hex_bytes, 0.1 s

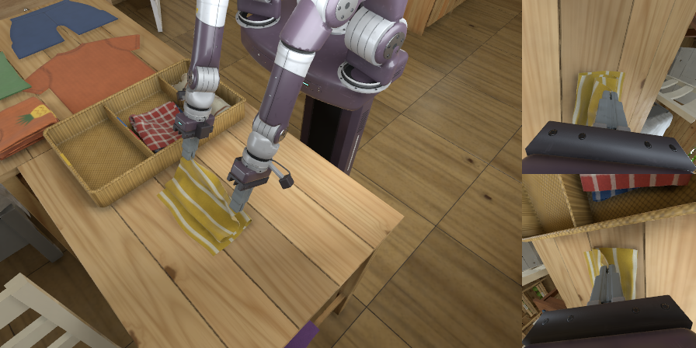R -203 738 637, -28 92 -28, 66 39 64, 3. L -63 735 468, -36 87 -34, -63 -50 -60, 2. Base. Camera 831, 0 79 61, 100 1 0

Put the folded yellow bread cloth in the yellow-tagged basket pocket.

800800800800800800F6F8008037F7800800800FFF800800800
